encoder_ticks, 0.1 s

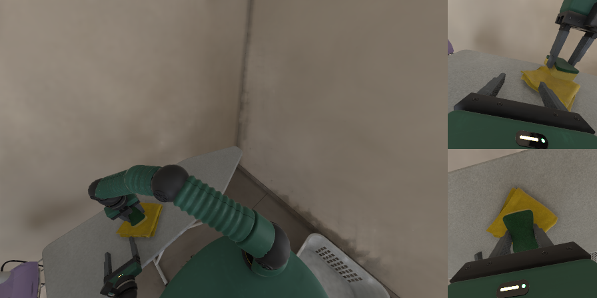R joints -21 58 17 65 -17 59 40, 545 89 102, 0 0 -100, 0 -100 0, 52. L joints 63 89 31 140 -40 -80 -58, 476 201 64, 96 -9 -26, -10 -100 0, 85. Torso joints 717. Base. Head -43 49. Camera 91 -50 841, 48 -45 -75, -68 -73 0
1804,2703,2241,2792,1858,2721,2500,52,2764,3065,2399,3646,1592,1133,1393,85,717,0,0,2048,1558,2603

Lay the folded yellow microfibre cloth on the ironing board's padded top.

1800,2721,2237,2787,1856,2707,2502,50,2764,3065,2399,3646,1592,1133,1394,85,717,0,0,2048,1559,2603
